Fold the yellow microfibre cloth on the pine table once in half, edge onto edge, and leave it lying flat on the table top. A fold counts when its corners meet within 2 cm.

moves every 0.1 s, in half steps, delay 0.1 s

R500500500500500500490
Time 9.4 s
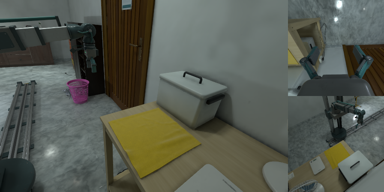C527 R419564454500600500442500581096e399511439

R509500487
R522502463500500500480
R541504433500502500500
R557510408500502500483
R568514393500502500500
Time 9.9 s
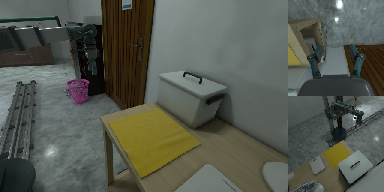C527 R424564444500600500443500582071e404511431

R573518385500502500485
R573522385
R572526383499502498485
R571530385
R571534385497502499485
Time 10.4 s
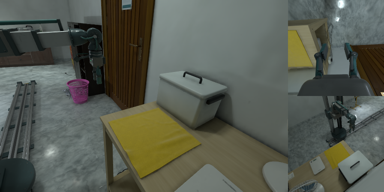C527 R438568423500600501443499583047e414514414

R571536385
R571540385500502500487
R570542388500502500500
R568548389
R565552395497502499500
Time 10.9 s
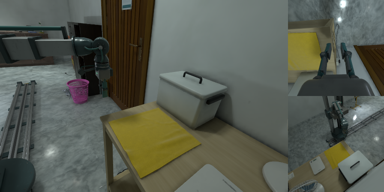C527 R455578396500600501445499583028e431523390

R561554401499504498500
R553552417
R543548433
R527536456
R515520475
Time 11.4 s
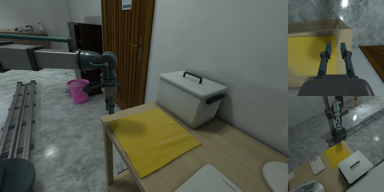C527 R465588380500600501446499584028e439530378

hold
hold
hold
R500504500
R504520498
R508538494
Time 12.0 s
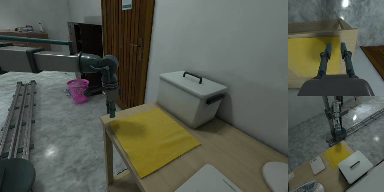C527 R466590378500600500446500584028e441533375

R510552493
R506554495
R504550498
R502542499
R502528499
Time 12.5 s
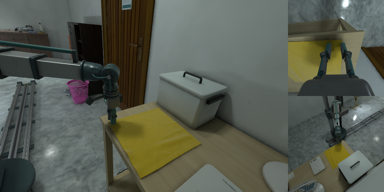C527 R467599377500600500446500584028e442541375

R500516500500500500493
R501508497
R503508496498500501490
R504508494498500501490
R505508493501500502491
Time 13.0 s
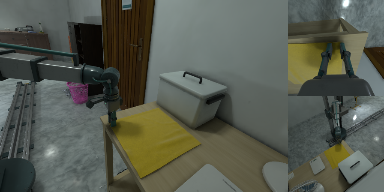C527 R468602377501600500446500584019e443543374

R505508493
R505508493501500502494
R505506493500500500495
R505506493
hold
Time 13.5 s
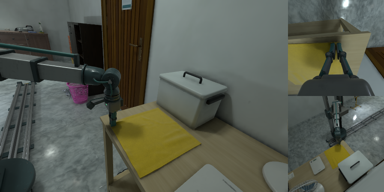C527 R469602375500600500446500584004e444543373

hold
hold
R501506497498500501490
hold
hold
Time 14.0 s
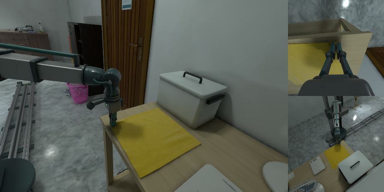C527 R469602375500600500446500584004e444543373

R507484492504500503500
R515462481509500505500
R529436468512500507500
R536420456513500509500
R548412443513500509500
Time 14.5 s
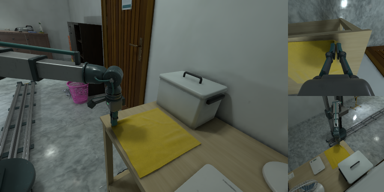C527 R472595371497600505446495584004e450536366

R558414432516500510500
R565422419516500510500
R569436409516500510500
R568458398513500509500
R569478391513500509500
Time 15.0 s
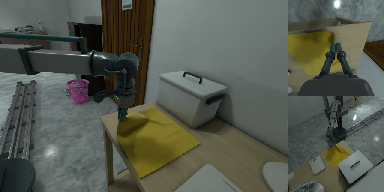C527 R485579355490598515447482583004e467523346

R566504388515500508500
R560528386516500510500
R552552392516500510500
R545570400513500509500
R535578416513500509500
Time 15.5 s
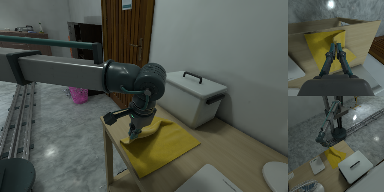C527 R498582332484595526449469580004e484530320

R526578434513500509500
R518568454513500509500
R513556467512500507500
R508536480
hold
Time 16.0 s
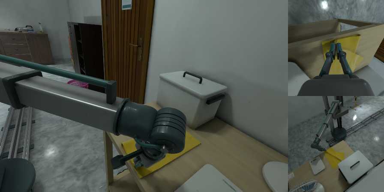C527 R502596321478591534451459577003e491543308

hold
hold
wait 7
R501496497500500500512
R503492496500500500524
R505486491
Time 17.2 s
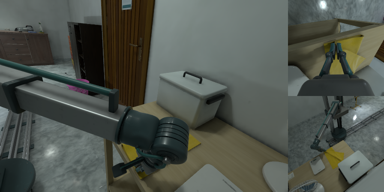C527 R503598319478591535451458576003e492544306

R506478490
R509460500496496497500
R511444517492492493500
R513436554488488490500
R514440589488488488500
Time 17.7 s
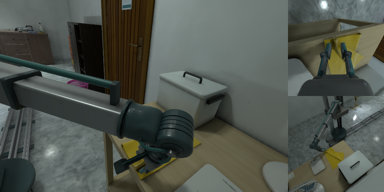C527 R505592319478592533449460576028e493539307

R516456616485486487500
R516470630485486487500
R516486634485486487500
R515494637487486486500
R515502637487486486500
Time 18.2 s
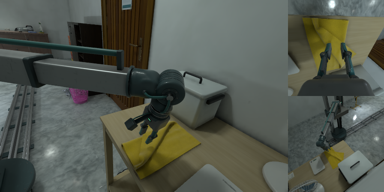C527 R508583345485597520438474574028e492528339

R515508637487486486500
R515514637485486487500
R516520634485486487500
R515524628484486485500
R515528617487486486500
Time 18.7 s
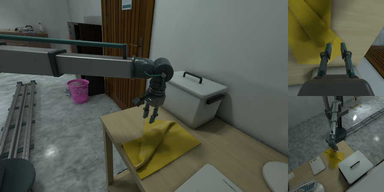C527 R512585374492599509428488569028e491530371

R510528599488488488500
R509526578490490489500
R506518548492492493500
hold
R502502508499498498500
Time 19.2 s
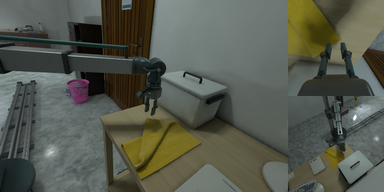C527 R513590391499600500423499564028e489533387

hold
hold
R500500500
R500510496500496500500
R499526489500488500500
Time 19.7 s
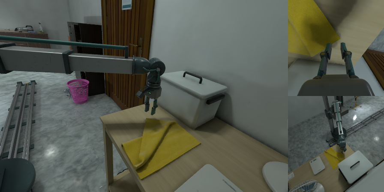C527 R514591392500600500422500563028e489533388

R497540486500482500500
R497548486500480500500
R497546490500484500500
R498542496500490500500
R499532498
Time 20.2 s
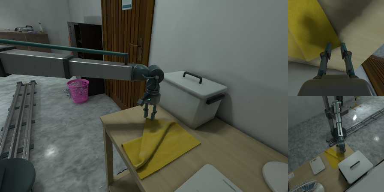C527 R513600390500600500415500553028e488542386

R500520500
R502510499500500500493
R504506498
R506506495500500500490
R508506494500500500490
